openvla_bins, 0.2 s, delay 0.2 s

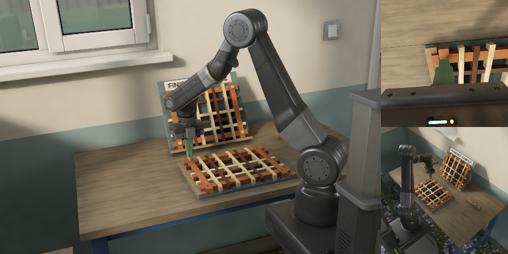R -3 98 1453, 6 93 36, 95 -16 25, 0. Base. Camera 1481, -6 -93 -36

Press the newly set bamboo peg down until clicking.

128 131 129 128 128 128 1 128 128 128
